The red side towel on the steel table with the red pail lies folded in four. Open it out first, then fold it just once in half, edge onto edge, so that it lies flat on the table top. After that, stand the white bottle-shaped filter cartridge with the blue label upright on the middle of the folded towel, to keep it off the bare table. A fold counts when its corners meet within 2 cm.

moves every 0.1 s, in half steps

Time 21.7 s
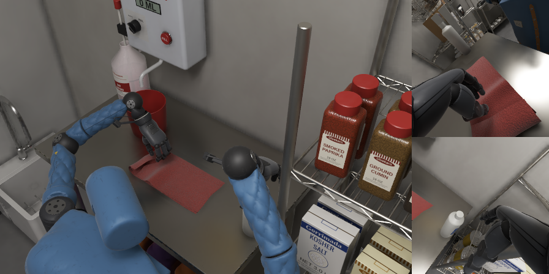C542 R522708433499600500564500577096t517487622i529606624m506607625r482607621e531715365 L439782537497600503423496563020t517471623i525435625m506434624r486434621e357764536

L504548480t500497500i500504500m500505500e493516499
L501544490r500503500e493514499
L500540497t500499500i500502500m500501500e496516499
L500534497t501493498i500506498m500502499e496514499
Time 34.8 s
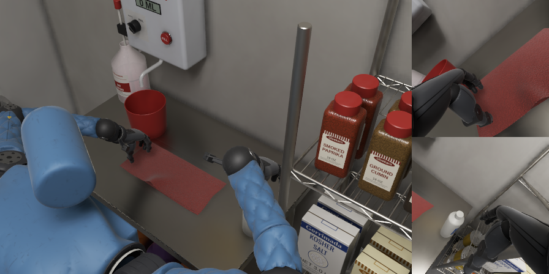C542 R522708433499600500564500577096t517487622i529606623m506607625r482607621e522660336 L422782542499600501436501423060t517491624i527416625m506415625r484415621e331714517

Re476464498
hold
hold
hold
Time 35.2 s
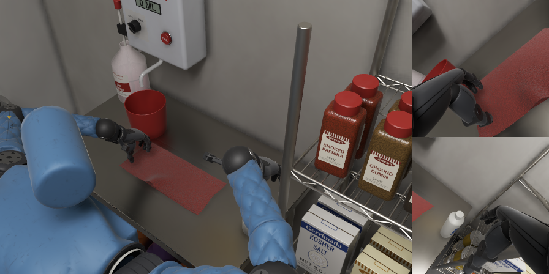C542 R522708433499600500564500577096t517487622i529606623m506607625r482607621e519656335 L422782542499600501436501423060t517491624i527416625m506415625r484415621e331714517

R480506517t500504501i500496501m500495500r500495500e507494526
R459512539t500510502i499490501m500489500r501490500e513488556
R442518556t500511501i499489501m500488500r501488500e517488579
R433522567501500498500t500512501i499488500m500488500r501489500e518492596
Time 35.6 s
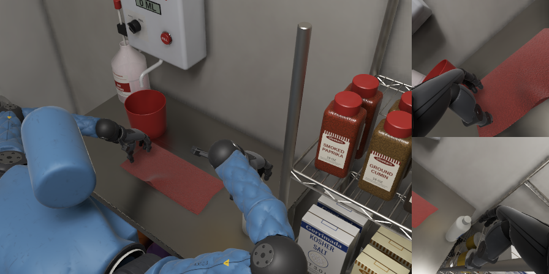C542 R513711442500600500564500577082t517497624i528595625m506596625r483596621e521654346 L422782542499600502436501423060t517491624i527416625m506415625r484415621e331714517

R431528570t500511500i499488500m500488500r501488500e519500608
R432532568t500503500i500498500m500499500r501494500e510500610
R439540566503498500500t500513500i500493500m500496500r501494500 L500498497
R443548565t500503500i500497500m500496500
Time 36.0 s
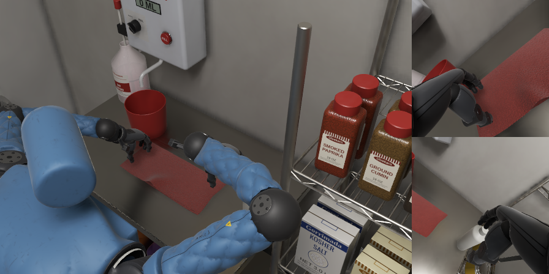C542 R499720458501600500563499577064t517508624i527587625m506590625r484587621e522652370 L423782542499600502436501423060t517491624i527416625m506415625r484415621e331714517

R449556561t500507500m500497500
R459560555t501517498i499490499m500492499
R477538530t500499500i500501500m500499500
R492512506i500502500
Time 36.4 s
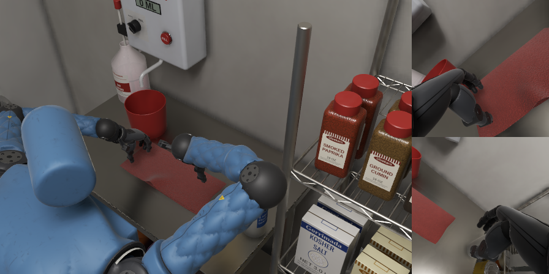C542 R491730468501600500563499577050t517516624i527581625m506584624r484585621e519654388 L422782543499600501436501423060t517491624i527416625m506415625r484415621e331714517

hold
hold
hold
hold
R503496497
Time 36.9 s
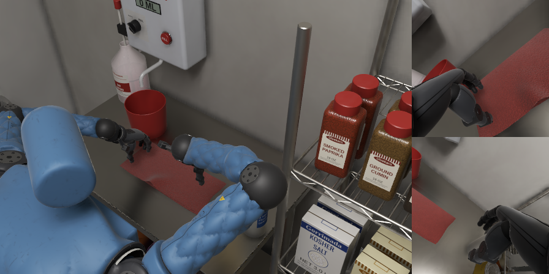C542 R491730468501600501563499577060t517509624i527585625m506585625r484585621e519654388 L422782542499600501436501423060t517491624i527416625m506415625r484415621e331714517

R502494494
hold
hold
hold
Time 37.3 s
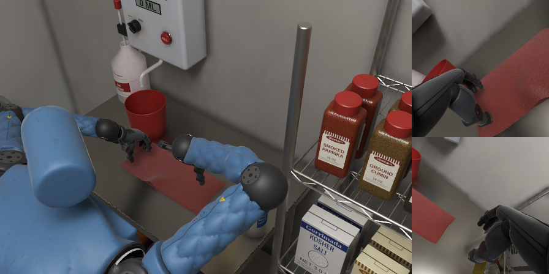C542 R492730468501600501563499577060t517509624i527585625m506585625r484585621e519654388 L422782542499600501436501423060t517491624i527416625m506415625r484415621e331714517

R488534521e488510542
R474570543
R468582551
R470582548
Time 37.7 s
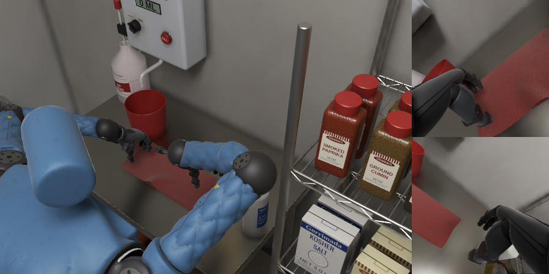C542 R486745477501600500563500577060t517509624i527585625m506585625r484585621e516659401 L422782542499600501436501423060t517491624i527416625m506415625r484415621e331714517

R471582546
R470582548e489584572
R472582549e501612561
R473582548e499622551
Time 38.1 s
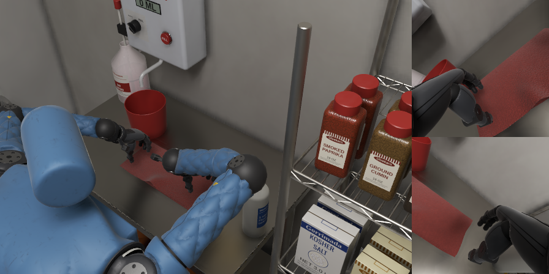C542 R480764489500600500563500577060t517509624i527585625m506585625r484585621e513677417 L422782542499600501436501423060t517491624i527416625m506415625r484415621e331714517

R474580546e481600547 Le506500502
R474576543e468578544
R478562536e468558535
R482546527e468538528
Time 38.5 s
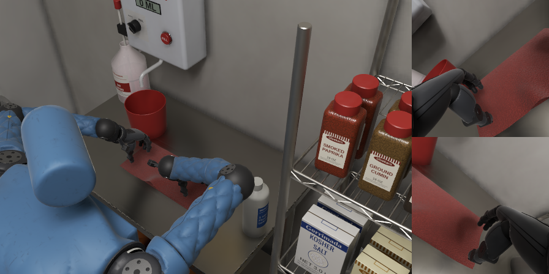C542 R475780498501600500563500577060t517509624i527585625m506585625r484585621e508695426 L422782542499600501436501423060t517491624i527416625m506415625r484415621e331713517

R491524514e481522516
hold
hold
hold
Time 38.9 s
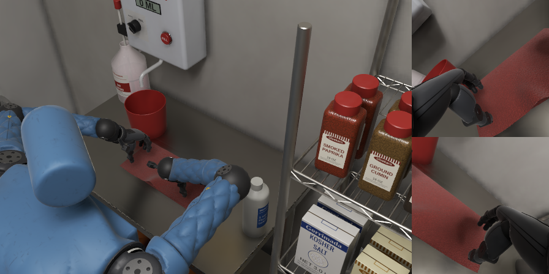C542 R474782499501600501563499577060t517509624i527585625m506585625r484585621e506698428 L422782542499600501436501423060t517491624i527416625m506415625r484415621e331713517

hold
hold
R504516498 L493516496500500497500
R507536498 L485534496
R504546498e500546500 L484544494
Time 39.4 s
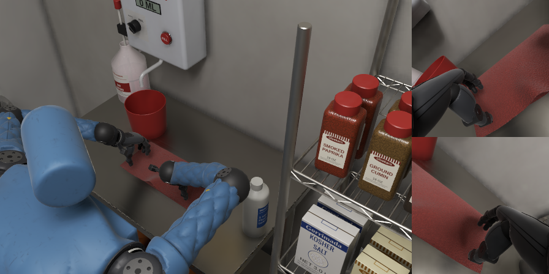C542 R475787500501600501563499577060t517509624i527585625m506585625r484585621e505700428 L420787542501600501436501423060t517491624i527415625m506415625r484415621e330715516

R504544498e500556497 L487542494501500498500
R505538497e497546497 L493538496
R503528497e494528500 L500528497
R500518497 L501516496
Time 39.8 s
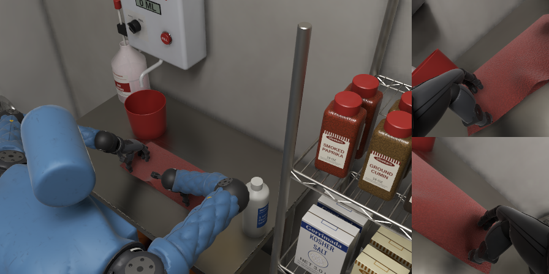C542 R475795500501600501563499577060t517508624i527585625m506585625r484585621e505709428 L419795542501600502436502423060t516492624i527415625m506415625r484415621e330718516

hold
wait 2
L498504496
hold
R500502494501500498500
